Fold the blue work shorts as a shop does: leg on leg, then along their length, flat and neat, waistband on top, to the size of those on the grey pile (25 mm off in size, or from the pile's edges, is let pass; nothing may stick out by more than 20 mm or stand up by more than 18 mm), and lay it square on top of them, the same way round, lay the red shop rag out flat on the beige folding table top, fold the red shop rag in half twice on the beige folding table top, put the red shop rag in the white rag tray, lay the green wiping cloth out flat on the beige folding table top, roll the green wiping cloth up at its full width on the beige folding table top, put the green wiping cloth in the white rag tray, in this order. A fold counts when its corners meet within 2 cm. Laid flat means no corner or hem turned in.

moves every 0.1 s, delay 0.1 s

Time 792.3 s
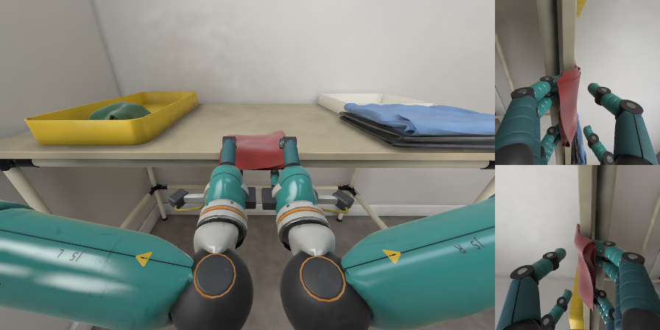C528 R518538330501490600500600510033t500474645i512525647m488525646e588521276 L493538330501490599500401490031t500524646i512476647m488476647e420526275 E500529

Rt500504499i500496499m500497499 Lt500495498i500504499m500504499
Rt500499501i500500501m500500501 Lt500504501i500499501m500499501
Lt500503501
R500499501e501502497
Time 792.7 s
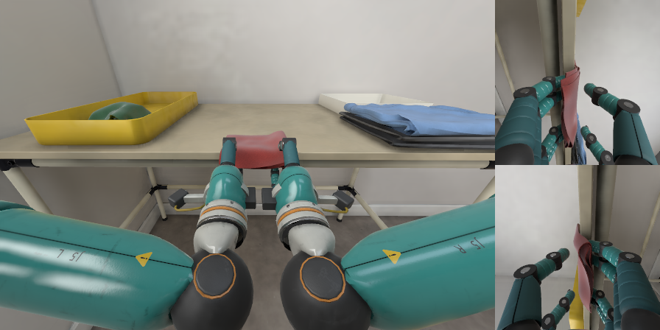C528 R518538330501490600500600510024t500479645i512520646m488521646e588521276 L493538330501490599500401490021t500518644i512480646m488480646e420526275 E500529

hold
R500499500e502503496 L500499500
hold
R501499501 L500499501
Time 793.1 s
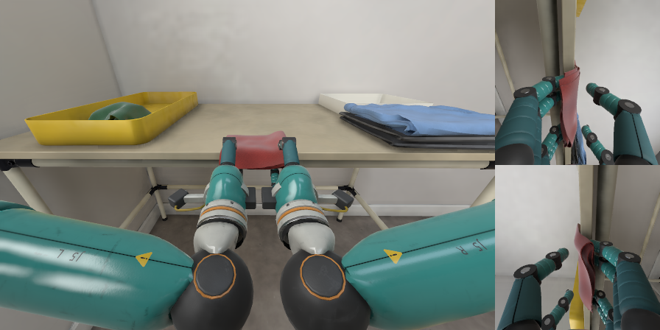C528 R518538330501490600500600510026t500478645i512521647m488522647e588522275 L493538330501490599500401490026t500522645i512479646m488479646e420526275 E500529

R500498501 L500499501
L500499501
R500499500
R500499500 L500499500
